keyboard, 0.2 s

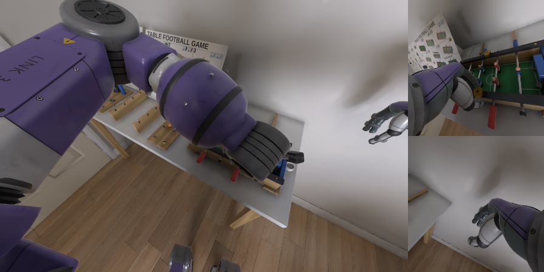R 488 304 249, 0 100 0, 50 0 87, 34, tips 15 22 124, 23 72 126, 6 72 126, -10 40 66. L 87 371 216, 1 100 0, 8 0 -100, 28, tips 14 -26 124, 24 -69 126, 7 -68 125, -10 -40 65. Base. Head 14 52. Camera 1233, 0 78 62, 100 0 0

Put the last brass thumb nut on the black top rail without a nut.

R> x1 L> d1 r1 q16 x5 thumb 1 -4 1 middle 1 5 1
